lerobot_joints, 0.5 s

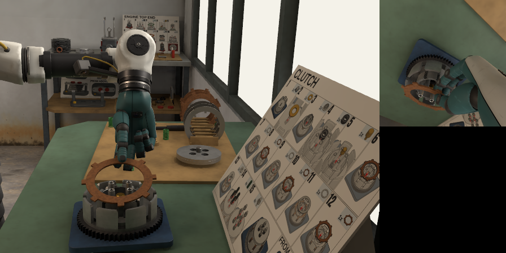R joints 12 43 74 10 -96 -77, 303 -664 905, -39 -85 -35, 16 31 -94, 0, tips 15 41 124, 24 53 125, 7 54 125, -10 43 56, -22 41 51. Torso joints 406. Base. Camera 57 -1351 1175, 46 84 -28, 88 -47 4
{"j1.pos": 11.7, "j2.pos": 42.7, "j3.pos": 74.4, "j4.pos": 9.5, "j5.pos": -96.2, "j6.pos": -77.0, "grip.pos": 0, "thumb_x.pos": 15.3, "thumb_y.pos": 40.6, "thumb_z.pos": 124.0, "index_x.pos": 23.8, "index_y.pos": 53.3, "index_z.pos": 125.2, "middle_x.pos": 6.7, "middle_y.pos": 53.7, "middle_z.pos": 124.9, "ring_x.pos": -10.4, "ring_y.pos": 43.1, "ring_z.pos": 55.8, "little_x.pos": -21.9, "little_y.pos": 41.4, "little_z.pos": 51.0, "t1.pos": 406.3, "forward.pos": 0.0, "left.pos": 0.0, "turn_left.pos": 0.0}

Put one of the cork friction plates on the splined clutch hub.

{"j1.pos": 11.8, "j2.pos": 42.0, "j3.pos": 72.9, "j4.pos": 9.4, "j5.pos": -94.5, "j6.pos": -77.0, "grip.pos": 0, "thumb_x.pos": 17.6, "thumb_y.pos": 54.1, "thumb_z.pos": 119.0, "index_x.pos": 22.2, "index_y.pos": 46.3, "index_z.pos": 122.4, "middle_x.pos": 5.7, "middle_y.pos": 47.7, "middle_z.pos": 121.9, "ring_x.pos": -10.6, "ring_y.pos": 43.4, "ring_z.pos": 55.6, "little_x.pos": -21.5, "little_y.pos": 41.4, "little_z.pos": 51.0, "t1.pos": 406.3, "forward.pos": 0.0, "left.pos": -0.1, "turn_left.pos": 0.0}
